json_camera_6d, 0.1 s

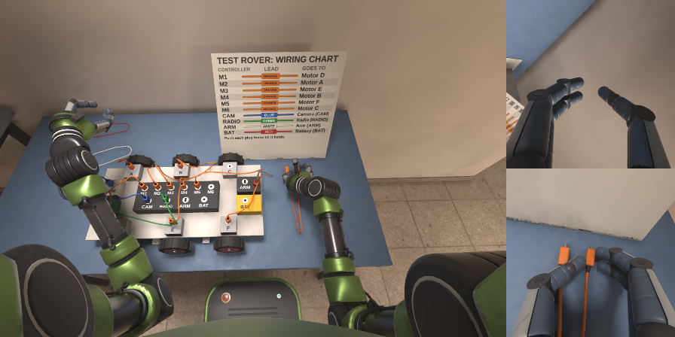R 171 6 946, 14 -34 93, 94 -24 -22, 14, tips 0 -15 143, 12 15 145, -12 16 145. L -443 -169 705, 5 -57 82, -76 -56 -34, 21, tips 0 20 145, 12 -18 147, -12 -19 146. Base. Head -1 60. Camera 1647, 0 -50 -87
{"right": {"position": [0.171, 0.006, 0.946], "rotation": [-0.299, -0.911, -0.286, 0.944, -0.240, -0.225], "gripper": 0.014, "thumb": [0.000, -0.015, 0.143], "index": [0.012, 0.015, 0.145], "middle": [-0.012, 0.016, 0.145]}, "left": {"position": [-0.443, -0.169, 0.705], "rotation": [-0.654, 0.603, 0.458, -0.755, -0.558, -0.344], "gripper": 0.021, "thumb": [0.000, 0.020, 0.145], "index": [0.012, -0.018, 0.147], "middle": [-0.012, -0.019, 0.146]}, "base": [0.000, 0.000, 0.000], "head": [-0.026, 1.047]}

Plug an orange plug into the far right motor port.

{"right": {"position": [0.171, 0.009, 0.951], "rotation": [-0.299, -0.911, -0.285, 0.945, -0.239, -0.225], "gripper": 0.018, "thumb": [0.000, -0.021, 0.146], "index": [0.012, 0.020, 0.147], "middle": [-0.012, 0.019, 0.147]}, "left": {"position": [-0.443, -0.169, 0.705], "rotation": [-0.654, 0.603, 0.458, -0.755, -0.558, -0.344], "gripper": 0.021, "thumb": [0.000, 0.020, 0.145], "index": [0.012, -0.018, 0.147], "middle": [-0.012, -0.019, 0.146]}, "base": [0.000, 0.000, 0.000], "head": [-0.026, 1.047]}
